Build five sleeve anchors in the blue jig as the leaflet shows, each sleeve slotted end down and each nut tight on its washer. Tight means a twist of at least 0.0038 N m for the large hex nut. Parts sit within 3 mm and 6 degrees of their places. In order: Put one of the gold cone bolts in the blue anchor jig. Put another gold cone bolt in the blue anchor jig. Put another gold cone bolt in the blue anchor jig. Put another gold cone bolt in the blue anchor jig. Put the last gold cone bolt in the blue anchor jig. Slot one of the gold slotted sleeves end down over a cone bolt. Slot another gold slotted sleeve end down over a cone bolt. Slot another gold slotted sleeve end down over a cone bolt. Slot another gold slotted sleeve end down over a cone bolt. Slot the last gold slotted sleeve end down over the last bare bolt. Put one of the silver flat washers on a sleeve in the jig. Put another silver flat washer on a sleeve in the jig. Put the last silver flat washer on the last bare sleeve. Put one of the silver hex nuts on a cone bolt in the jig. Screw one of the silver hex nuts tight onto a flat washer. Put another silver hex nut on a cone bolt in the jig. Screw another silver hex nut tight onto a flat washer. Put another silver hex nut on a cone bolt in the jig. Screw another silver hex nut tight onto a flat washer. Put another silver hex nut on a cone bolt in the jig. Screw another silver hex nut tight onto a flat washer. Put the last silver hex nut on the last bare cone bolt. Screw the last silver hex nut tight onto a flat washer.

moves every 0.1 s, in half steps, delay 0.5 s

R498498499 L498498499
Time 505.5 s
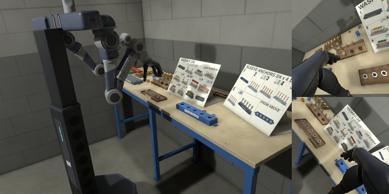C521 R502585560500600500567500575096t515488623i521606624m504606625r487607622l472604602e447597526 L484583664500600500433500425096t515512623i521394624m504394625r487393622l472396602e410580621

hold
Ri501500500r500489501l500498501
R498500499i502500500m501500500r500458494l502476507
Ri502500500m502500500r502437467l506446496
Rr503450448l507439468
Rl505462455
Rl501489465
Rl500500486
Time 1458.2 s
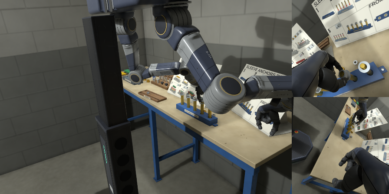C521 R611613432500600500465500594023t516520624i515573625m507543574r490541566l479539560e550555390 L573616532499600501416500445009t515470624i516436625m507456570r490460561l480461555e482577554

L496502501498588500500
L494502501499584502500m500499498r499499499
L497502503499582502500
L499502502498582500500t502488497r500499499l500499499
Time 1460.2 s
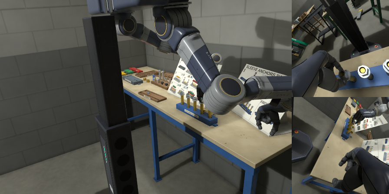C521 R611613432500600500465500594023t516520624i515573625m507543574r490541566l479539560e550555390 L573617533500600500572500570009t515470624i516436625m507455563r490458556l478459551e527540572

Lt500508500i500492500m500501503r500501502l500501502
Lt500508500m500501507r500501506l500501503
Lm500502507r499501505l500502506
Lt500503500m499500506
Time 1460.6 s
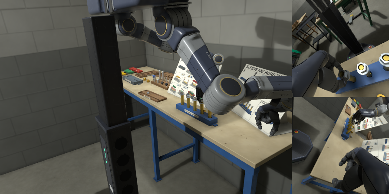C521 R611612432500600500465500594023t516520624i515573625m507543574r490541566l479539560e550555390 L573617533500600500579500562012t515472624i516434625m507455563r490458556l478458551e529540569

Li499499500m499500505r500500502l500500503
Lr500500502l500500502
Lr500500502
L498500500500484500500r500500502l501500502
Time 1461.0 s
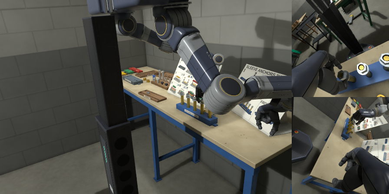C521 R611612432500600500465500594023t516520624i515573625m507543574r490541566l479539560e550555390 L573617533500600500579500562023t515479624i516426625m507457568r491459560l478460553e529540569

L498500499500456500500r500500502
L494498499500434500500r500500502l501500501e452516548
L494498501500420500500
L496498501500410498500e421526556
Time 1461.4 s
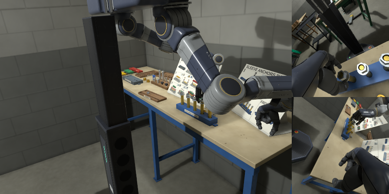C521 R611612433500600500465500594023t516520624i515573625m507543574r490541566l479539560e550555390 L573617533500600500579500562025t515481624i515425625m506457574r490460563l478461558e529540569

L496498501500406498500
L496498501500404500500e409528542
L498500499500402500500
L498500499500406498500e423516524
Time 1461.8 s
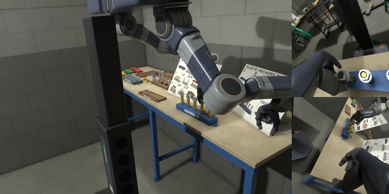C521 R611612432500600500465500594023t516520624i515573625m507543574r490541566l479539560e550555390 L573617532499600501550499586025t515481624i515425625m506457574r490460565l479461559e523542575

L498498499500416498500
L496498499500422500500
L496500499500424500500
L498500499500424500500e453556464
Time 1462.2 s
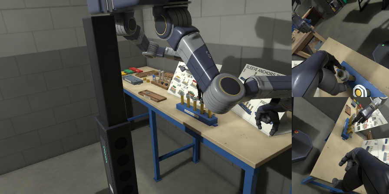C521 R610613433500600500465500594023t516520624i515573625m507543574r490541566l479539560e550555390 L573617533499600501480499598025t515481624i515425625m506457574r490460566l479461559e504548586

L500500500500420500500
L499498502502414500500
L499498502502408500500
L499500502502406500500
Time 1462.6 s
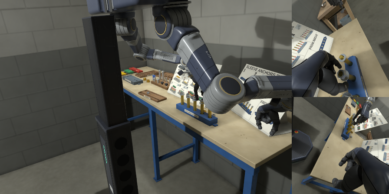C521 R611612433500600500465500594023t516520624i515573625m507543574r490541566l479539560e550555390 L572617532499600501425499566025t515481624i515425625m506457574r490460566l479461559e490551590

L497502503502408501500t500499500i500502500e513544405
L495504503502414501500t501495499i501505499m500499500
L495504503502432501500t500496500i500504500m500499501
L495504503502464501500t500496500i500504500m500499500
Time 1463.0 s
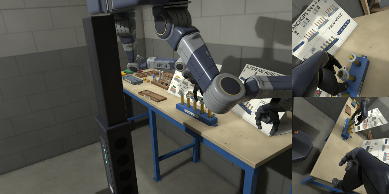C521 R610612433500600500465500594023t516520624i515573625m507543574r490541566l479539560e550555390 L573616532500600500400500510025t515481624i515425625m506457574r490460566l479461559e479566577

Lt500501500i500499500m500500501
Lt500501500i500501500
Lt500501500
hold
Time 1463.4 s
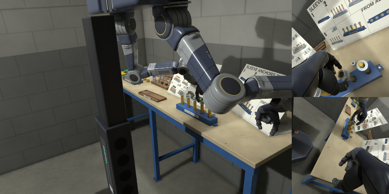C521 R611613432500600500465500594023t516520624i515573625m507543574r490541566l479539560e550555390 L573616532500600499416500446021t515479624i515428625m506457574r490460566l479461559e480577557

Lt500499500
Lt500495500i500505500
L498500500500498500500
Lt500496500i500505500
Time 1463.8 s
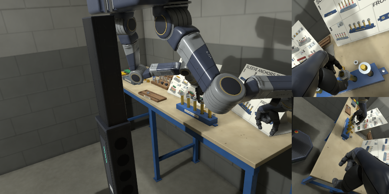C521 R611612433500600500465501594023t516520624i515573625m507543574r490541566l479539560e550555390 L573617532500600500421500438020t515478624i515428625m506457575r490460566l479461559e483577555

L496498501t500496500i500505500
Lt500496500i500505500
Lt500496500i500506500
Lt500498499i500503499
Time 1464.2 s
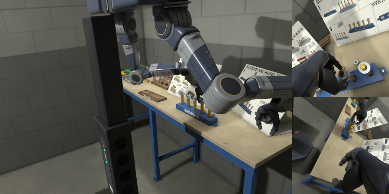C521 R611613432500600500465500594023t516520624i515573625m507543574r490541566l479539560e550555390 L573617532500600501421500438015t515474624i516432626m506457575r490460566l479461559e484577555

Lt501494498i501507497m500500498r500500499l500500499
Lt501489497i502511496m500500497r500500497l500500497
L496500501500502500500
L496500501500514500500i501510497m500500497r500500497l501500497
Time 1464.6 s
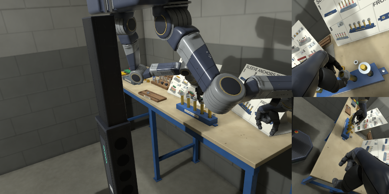C521 R611612433500600500465500594023t516520624i515573625m507543574r490541566l479539560e550555390 L573617532500600501422500438011t515472625i515435626m506457575r490460566l479461559e484577555

L498500500500532500500m500500497r500500497l501500498e476500512
L496500501500552500500m500500497l500500498
L496500501500566500500m500500497r500500497l500500498e467490536
L496500501498574500500
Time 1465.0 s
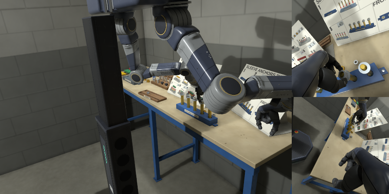C521 R611612433500600500465500594023t516520624i515573625m507543574r490541566l479539560e550555390 L573617532500600501421500438009t515471624i516437625m506456572r490460564l479461558e484577555

L497502503498582500500m500500497r500499497l500499498e501456592
L496502501498586500500
L496502501498586500500m500500497l500499498
L496502501498584500500m500500497r500499498
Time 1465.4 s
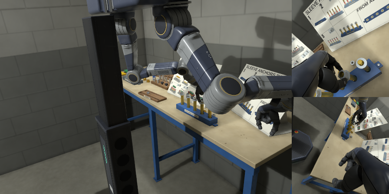C521 R611612432500600500465500594023t516520624i515573625m507543574r490541566l479539560e550555390 L573617532499600501407500464009t515471624i515437625m506456569r490460561l479461555e479577557

L496502501500580500500
L499502502500578502500
L499502502499578502500m500499499r499498499l500499499
L498502500498580500500
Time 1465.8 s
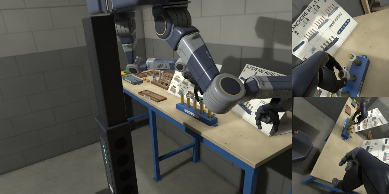C521 R611612433500600500465500594023t516520624i515573625m507543574r490541566l479539560e550555390 L573617532500600501406499534009t515471624i515437625m506456565r490459558l479459552e481564580

L496502499498584500500
L496500499499588502500
L498500499499588502500
L498502499500586500500e587474457
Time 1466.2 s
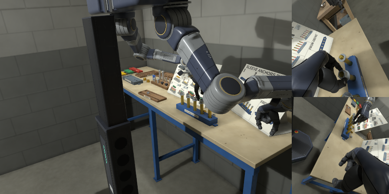C521 R611612432500600500465500594023t516520624i515573625m507543574r490541566l479539560e550555390 L573617532499600502436498577009t515471624i515437625m506456563r490458556l479459551e490551590

L498500499500584500500
L496500499500580502500
L495500497500570502500
L496500499500560502500
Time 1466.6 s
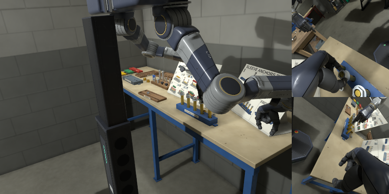C521 R611612433500600500465501594023t516520624i515573625m507543574r490541566l479539560e550555390 L573617532500600500503500600010t515471624i515437625m506455563r490457556l478458551e508547585

L496500499500552502500e545482457
L496500499500538502500t500494499i501506499
L496500499500520502500t500499500i500501500
Lt500501500i500499500
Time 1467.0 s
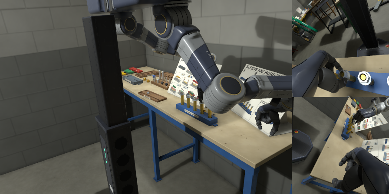C521 R611613432500600500465500594023t516520624i515573625m507543574r490541566l479539560e550554390 L573617532501600500558500581010t515471624i515437625m506455563r490457556l478458551e523541575

L496500499t500503500i500498500
Lt500504500i500497500
Lt500506500i500493500m500500502r500501501l500501501
Lt501507500i500491500m500501506r500501502
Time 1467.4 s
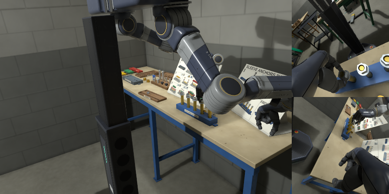C521 R611613432500600500465500594023t516520624i515573625m507543574r490541566l479539560e550555390 L573617532500600500578500563010t515471624i515437625m506455563r490457556l478458551e529539569

Lm500502507r500502506l500501504
Lt500503500i500496500m500501507r500501504l501503505
Lm500500506r500501507l501501506
L496498501502490500500r500501505
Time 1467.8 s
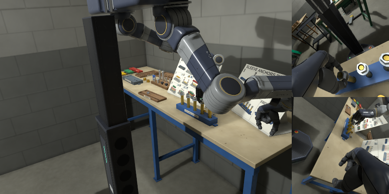C521 R611612433500600500465500594023t516520624i515573625m507543574r490541566l479539560e550555390 L573617532499600500579501562015t515475624i515434625m506455563r490457556l478458551e530539568

L496498501502464500500r500501503l500499503
L496498501500440498500r500500502l500500502
L496498501500422498500r500500501e439520557
L496498501500412498500
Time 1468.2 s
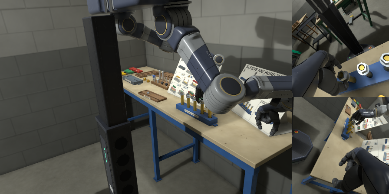C521 R611612432500600500465500594023t516520624i515573625m507543574r490541566l479539560e550555390 L573617532499600500579501562024t515481624i515425625m506457571r490459561l478461555e530539568

L496500501500408500500e418526552
L498498499500404500500
L498498499500402498500e412522537
L498500499500404498500
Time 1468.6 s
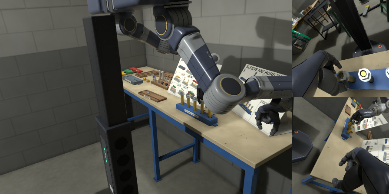C521 R611613432500600500465500594023t516520624i515573625m507543574r490541566l479539560e550555390 L573617532500600501554499584025t515481624i515425625m506457574r490460565l478461559e524541574

L496500499500412500500e429524512
L496498499500418500500e437536494
L498498500500420498500
L498500500500420498500
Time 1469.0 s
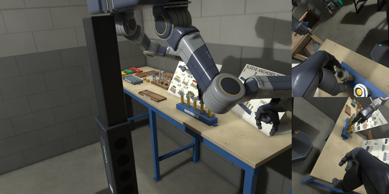C521 R610612433500600500465500594023t516520624i515573625m507543574r490541566l479539560e550555390 L573617532499600501485499599025t515481624i515425625m506457574r490460566l478461560e506547586

L498500499500420500500
L498500500502414500500
L499500504502408500500
L499500504502406500500
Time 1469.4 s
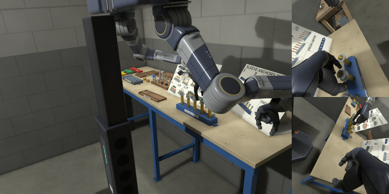C521 R611612433500600500465500594023t516520624i515573625m507543574r490541566l479539560e550555390 L572617532499600501427499568025t515481624i515425625m506457574r490460566l478461560e490552589

L497502503502408501500t500496500i500504500e514546402
L494502501503414503500
L494502501502428501500
L496502501502460501500t500497500i500503500
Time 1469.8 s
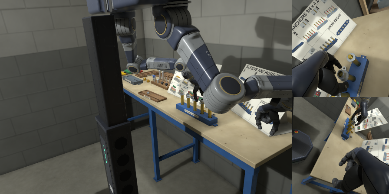C521 R610612433500600500465500594023t516520624i515573625m507543574r490541566l479539560e550554390 L573617532500600499401500511025t515481624i515425625m506457574r490460566l478461560e479567576

L497502503502488501500t501492499i501508499m500500498r500500498l501500498
Lt500498500i500503500m500500501r501500500l501500500
Lt500502500i500498500m500500501r500500501
L496500499l500500501
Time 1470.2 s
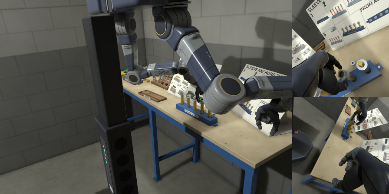C521 R611613432500600500465500594023t516520624i515573625m507543574r490541566l479539560e550555390 L573617532500600500418500442020t515478624i515428625m506457574r490460566l478461560e482578554

Lt499501500i499500500
Lt500496500i500504500
Li500504500
Lt500496500i500505500
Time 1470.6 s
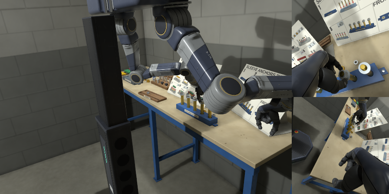C521 R611612433500600500465501594023t516520624i515573625m507543574r490541566l479539560e550555390 L573617532500600500422500438015t515474624i516432625m506457574r490460566l479461559e483578554

Lt500496500i500504500
Li500505500
Lt500500499i500501500
Lt500496499i500506498m500500499r500500499l500500499
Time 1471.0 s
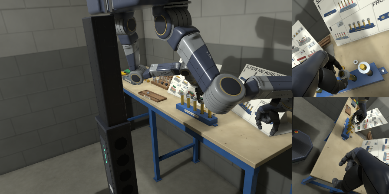C521 R611613432500600500465500594023t516520624i515573625m507543574r490541566l479539560e550555390 L573617532499600501421500438015t515474624i515432625m506457574r490460566l479461560e483577554

Lt500491498i501509497m500500497r500500497l500500497
Lt501489498i502511497
Lt501489497i502509497m500500497r500500497l501500497
L496500501500512500500t501489497i501510497m500500497r500500497l501499498
L496502501500530500500i501511497m500500497l501499498e475500506
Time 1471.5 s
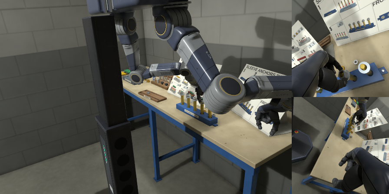C521 R611612432500600500465500594023t516520624i515573625m507543574r490541566l479539560e550555390 L573617532499600501421500438011t515472624i515435626m506457574r490460566l479461560e483577554

L497502503500550500500m500500497r500500497l500500498
L496502501498564500500e466494529
L496500501498574500500m500500497r500499497l500500498
L496502501500582500500e496462589
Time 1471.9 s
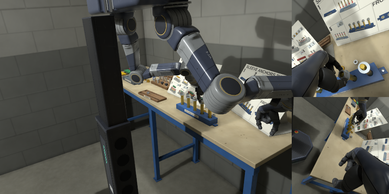C521 R611612432500600500465500594023t516520624i515573625m507543574r490541566l479539560e550555390 L573617532499600501421500438009t515471624i516437625m506456571r490460563l479461557e483577554

L496502501498586500500m500500497r500499498l500499498
L494502501498586500500
L494502501498584500500m500499498r500499498
L496502501499584502500
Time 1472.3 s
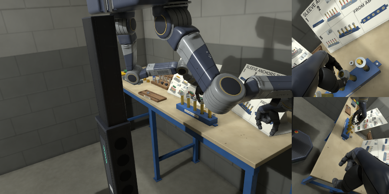C521 R610612432500600500465500594023t516520624i515573625m507543574r490541566l479539560e550555390 L573617532499600501405500469009t515470624i515436625m507456568r490460560l479460554e477577557

L499502502499582502500m500499499l500499499
L499502502498582500500r499499499
L498502500498584500500
L498502499498586500500
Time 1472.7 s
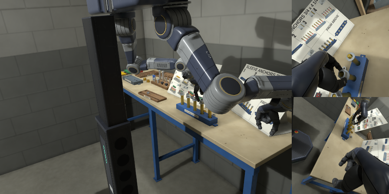C521 R611612433500600500465500594023t516520624i515573625m507543574r490541566l479539560e550555390 L573617532500600501405499533009t515470624i515436625m507456564r490459557l479459552e479566578

L498502499498586500500
L498502499500588502500
L498502499500586502500e589472459
L496502499499584502500
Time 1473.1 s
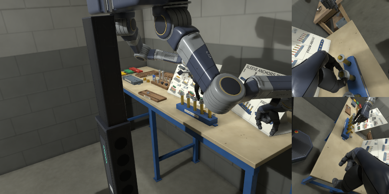C521 R611612433500600500465501594023t516520624i515573625m507543574r490541566l479539560e550555390 L572617532500600501443499582009t515470624i515436625m507455563r490458556l478458551e493551590

L496502499500580502500
L496500499500570500500
L496500499500558500500e553478453
L496502499500550502500
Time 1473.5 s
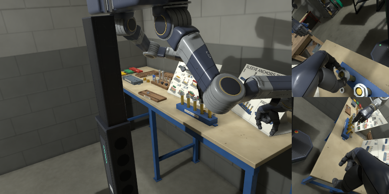C521 R610612433500600500465501594023t516520624i515573625m507543574r490541566l479539560e550555390 L573617532500600501505499600009t515470624i515436625m507455563r490457556l478458551e508547584

L496500501500536502500t500495499i501506499
Lt500499500i500501500
L496500499502504500500t500501500i500499500
Lt500503500i500498500
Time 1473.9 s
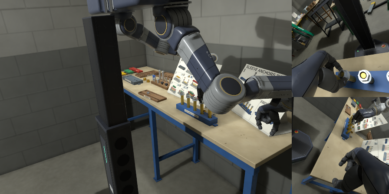C521 R611613432500600500465500594023t516520624i515573625m507543574r490541566l479539560e550555390 L573617532500600500560500580009t515470624i515436625m507455563r490457556l478458551e523542574

Lt500504500i500496500
Lt500507500i500493500m500500502r500501502l500501501
Lt500508500i500492500m500501506r500501504l500502504
Li500494500l500501503
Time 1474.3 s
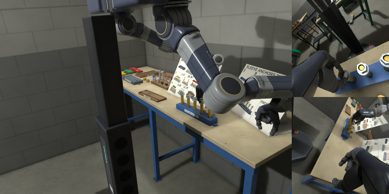C521 R611613432500600500465500594023t516520624i515573625m507543574r490541566l479539560e550554390 L573617532500600500578500562010t515470624i515436626m507455563r490457556l478458551e529539568

Lm500500506r500501506l501501505
Lm500500506
Lr500500504l500500503
Lr500500502l500500502
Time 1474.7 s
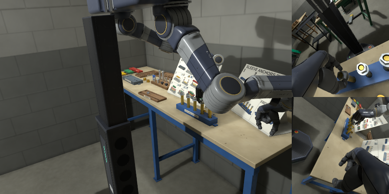C521 R611612433500600500465500594023t516520624i515573625m507543574r490541566l479539560e550554390 L573618532500600501578500562019t515477624i515430626m507455564r490458557l478459551e529539568

L496500501500488500500r500500502
L496498501500464500500
L496498501500438500500l501500501e457516545
L496498501500420500500
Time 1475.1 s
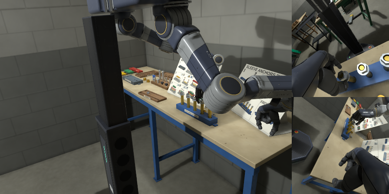C521 R611612432500600500465500594023t516520624i515573625m507543574r490541566l479539560e550554390 L572618532500600501578500562025t515481624i515425626m507456571r490459563l478460556e529539568

L496500501500412498500
L498498500500408498500e416528553
L498498500500404498500
L496500501500402500500e412522535
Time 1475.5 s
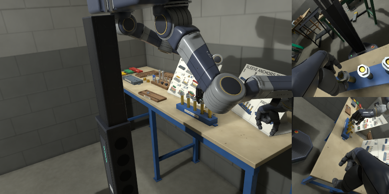C521 R611613432500600500465500594023t516520624i515573625m507543574r490541566l479539560e550554390 L572618532500600501570500572025t515481624i515425626m507456574r490459565l478460558e527541571

L496498499500406500500
L498498499500414498500
L498500499500420498500
L498500500500424500500
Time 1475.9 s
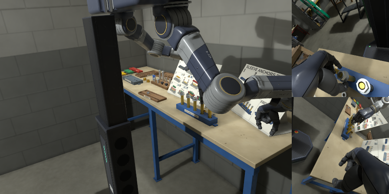C521 R610612433500600500465500594023t516520624i515573625m507543574r490541566l479539560e550555390 L573618532500600501512499599025t515481624i515425626m507456574r490459566l479460559e510546583

L498498499500424500500
L498498499500422500500
L500500500502416500500
L500500502502410500500
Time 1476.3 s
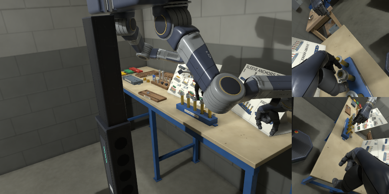C521 R610612432500600500465500594023t516520624i515573625m507543574r490541566l479539560e550555390 L572618532500600501438499578025t515481624i515425626m507456574r490459566l479460559e490552589

L499500504502406500500
L497500505502406500500t500496500i500504500e505552396
L495502503502412501500i500505499
L494504501502426501500t500498500i500503500
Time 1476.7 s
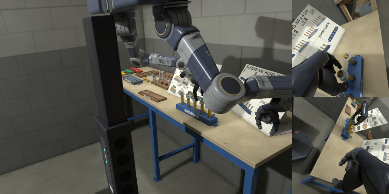C521 R611612433500600500465500594023t516520624i515573625m507543574r490541566l479539560e550555390 L572617532499600500407499538025t515481624i515425626m507456574r490459566l479460559e482561583

L494504501502456501500t500498500i500503500
Lt501494499i501507499m500500498r500500498l500500499
Lt500499500i500502500m499500500r500500501l500501500
Li500498500m499500501
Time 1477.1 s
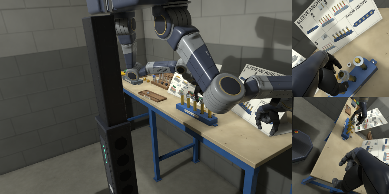C521 R610612432500600500465500594023t516520624i515573625m507543574r490541566l479539560e550555390 L573617532500600499405500469024t515481624i515426626m507456574r490459566l479460559e478576560

Lt500503501l500500501
Lm500500501
Lt500495500i499504500
hold
